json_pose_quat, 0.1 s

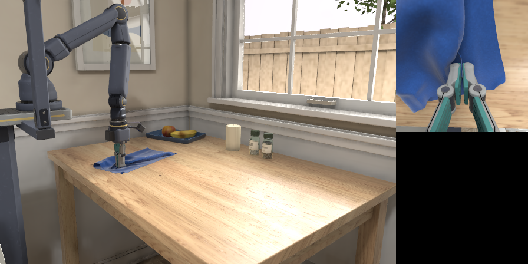R 359 -33 23, 0 0 -100, 8 -100 0, 2. Camera -161 -1115 381, 62 76 -20, 77 -63 0
{"arm": {"position": [0.359, -0.033, 0.023], "rotation": [0.000, -0.999, -0.039, -0.001], "gripper": 0.002}}

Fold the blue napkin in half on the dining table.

{"arm": {"position": [0.359, -0.037, 0.032], "rotation": [0.000, -1.000, -0.005, -0.001], "gripper": 0.000}}
